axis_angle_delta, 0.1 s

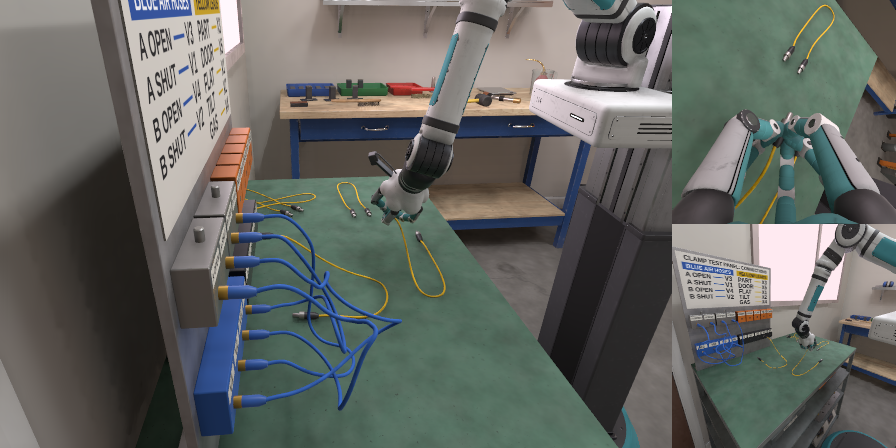R 512 68 92, 16 -65 -74, -98 0 -20, 6, tips 0 -10 141, 6 -3 140, 4 7 140, -4 13 143, -11 -9 143. Base. Camera 638 1001 520, 1 -90 -45, -100 -1 1

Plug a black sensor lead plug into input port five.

position: 2.3 1.2 0.9; rotation: 0.02 -0.01 1.00 9.0; gripper: 0.5; thumb: 0.0 1.3 -1.0; index: -2.0 0.7 -1.6; middle: -1.3 -1.8 -1.8; ring: 1.3 -2.4 -2.0; little: 2.4 1.5 -2.1
base: 0.0 0.0 0.0
